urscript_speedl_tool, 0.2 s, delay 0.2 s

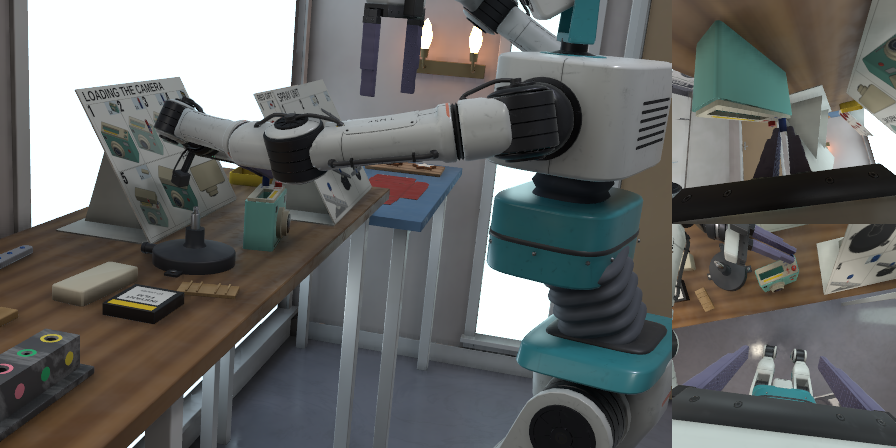R 101 119 1443, 0 100 0, 55 0 83, 128. L -115 304 1564, 53 42 74, -81 1 58, 13. Base. Camera 430, 2 25 97, 100 -8 0

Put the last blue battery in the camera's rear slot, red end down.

speedl(in_tool([0.000, 0.000, 0.000, 0.00, 0.00, 0.00]), a=5) # right
rq_move(0) # right
speedl(in_tool([0.010, 0.000, 0.006, -0.01, 0.01, 0.02]), a=5) # left
rq_move(206) # left
set_base([0.000, 0.000, 0.00])
